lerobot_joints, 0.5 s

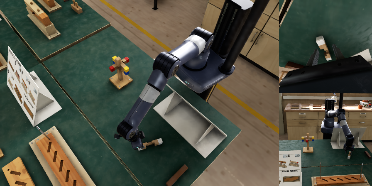R joints -18 79 39 10 77 -147, 595 217 843, -30 8 -95, -30 -95 2, 48. Torso joints 589. Base. Camera 811 547 1902, -30 -47 -83, -84 54 0
{"j1.pos": -18.3, "j2.pos": 79.0, "j3.pos": 39.5, "j4.pos": 9.8, "j5.pos": 77.0, "j6.pos": -147.4, "grip.pos": 44, "t1.pos": 588.7, "forward.pos": 0.0, "left.pos": 0.0, "turn_left.pos": 0.0}

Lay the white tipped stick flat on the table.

{"j1.pos": -18.7, "j2.pos": 81.7, "j3.pos": 35.0, "j4.pos": 11.1, "j5.pos": 79.7, "j6.pos": -148.9, "grip.pos": 44, "t1.pos": 588.7, "forward.pos": 0.0, "left.pos": 0.1, "turn_left.pos": 0.0}
